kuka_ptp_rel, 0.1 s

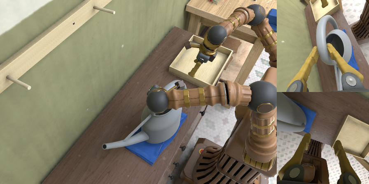R joints 128 12 89 90 115 93 -109, 414 13 258, 21 3 -98, 12 -99 -1, 70. L joints 165 1 -28 92 -130 86 41, 454 260 309, 21 -66 -72, -94 8 -35, 21. Torso joints 246. Camera 237 814 1106, 30 -51 -80, -85 -53 2

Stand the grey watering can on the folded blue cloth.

L: PTP_REL {A1 0.12, A2 -0.08, A3 -0.30, A4 0.17, A5 0.16, A6 -0.27, A7 0.33}
L: GRIP(0.0)
